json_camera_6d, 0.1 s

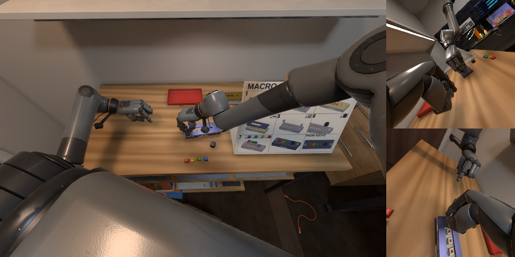R -27 3 664, 0 56 83, -93 -31 21, 6, tips 17 36 124, 25 60 124, 6 59 124, -14 42 57. L -195 -41 666, 53 42 74, -84 37 39, 0, tips 23 -44 81, 23 -47 124, 6 -44 75, -13 -41 67. Head 22 56. Camera 595, 0 -56 -83
{"right": {"position": [-0.027, 0.003, 0.664], "rotation": [-0.377, 0.769, -0.516, -0.926, -0.314, 0.210], "gripper": 0.006, "thumb": [0.017, 0.036, 0.124], "index": [0.025, 0.060, 0.124], "middle": [0.006, 0.059, 0.124], "ring": [-0.014, 0.042, 0.057]}, "left": {"position": [-0.195, -0.041, 0.666], "rotation": [0.112, 0.824, -0.555, -0.843, 0.375, 0.386], "gripper": 0.000, "thumb": [0.023, -0.044, 0.081], "index": [0.023, -0.047, 0.124], "middle": [0.006, -0.044, 0.075], "ring": [-0.013, -0.041, 0.067]}, "head": [0.382, 0.978]}

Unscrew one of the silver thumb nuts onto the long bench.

{"right": {"position": [-0.026, 0.002, 0.662], "rotation": [-0.337, 0.780, -0.526, -0.941, -0.281, 0.187], "gripper": 0.000, "thumb": [0.018, 0.046, 0.121], "index": [0.025, 0.054, 0.123], "middle": [0.006, 0.054, 0.123], "ring": [-0.013, 0.042, 0.057]}, "left": {"position": [-0.195, -0.041, 0.666], "rotation": [0.113, 0.824, -0.555, -0.843, 0.375, 0.386], "gripper": 0.000, "thumb": [0.023, -0.044, 0.081], "index": [0.024, -0.046, 0.123], "middle": [0.006, -0.044, 0.075], "ring": [-0.013, -0.041, 0.067]}, "head": [0.382, 0.978]}
